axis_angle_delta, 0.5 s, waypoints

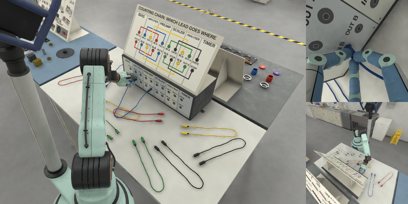R 540 411 64, 76 -2 -65, -65 1 -76, 8, tips 0 -19 146, 7 -2 141, -9 -1 143. Base. Camera -130 -355 925, 52 46 -72, 66 -75 0

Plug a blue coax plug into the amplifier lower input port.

position: -0.3 0.0 0.1; gripper: 3.7; thumb: 0.0 -0.3 0.0; index: 1.6 1.6 0.6; middle: -1.4 1.5 0.4
base: 0.0 0.0 0.0
